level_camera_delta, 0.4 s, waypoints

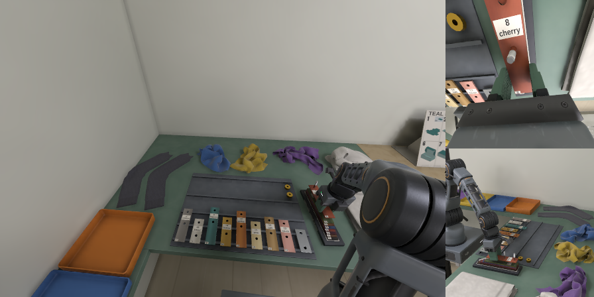R 391 556 381, 0 99 13, 100 0 -2, 35. Base. Camera 628, 0 60 80, 100 0 0

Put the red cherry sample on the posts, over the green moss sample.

R501513500500500500495 B500500500
